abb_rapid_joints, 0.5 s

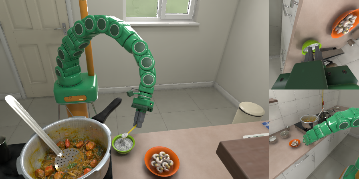R joints -41 15 -7 19 -36 19 -53, 669 405 92, 55 -32 -77, 75 60 28, 10. Camera 1270 277 652, -84 15 -51, 16 99 2
MoveAbsJ [-40.6,15.0,-6.8,19.2,-35.6,18.8,-52.8], vmax, fine, tool0;
g_MoveTo 9.5;

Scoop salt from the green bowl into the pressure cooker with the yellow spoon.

MoveAbsJ [-43.1,14.7,-4.0,16.0,-35.5,23.2,-70.4], vmax, fine, tool0;
g_MoveTo 0.0;
